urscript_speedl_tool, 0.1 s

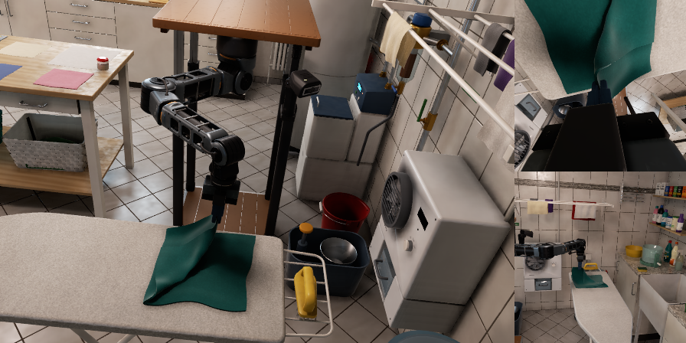R -29 770 904, -6 100 1, -100 -6 7, 3. Camera 1769, 6 55 83, 99 -11 0

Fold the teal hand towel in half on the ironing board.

speedl(in_tool([-0.011, -0.174, 0.151, -0.22, -0.02, 0.04]), a=5)
rq_move(254)
